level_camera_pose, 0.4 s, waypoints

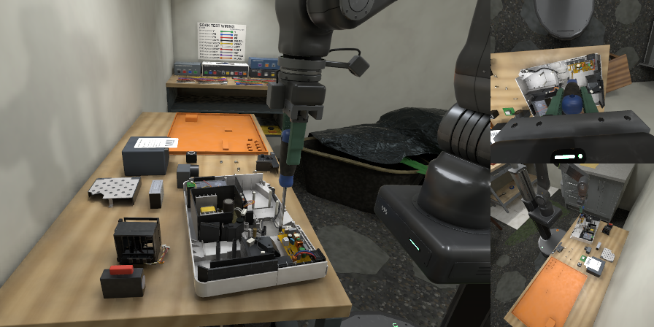R 85 184 462, -1 100 0, 13 0 -99, 32. Camera 379, 2 41 91, 100 -5 0
R521546366499600500513500401032

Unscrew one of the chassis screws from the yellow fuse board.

R522545365500600500511500401022
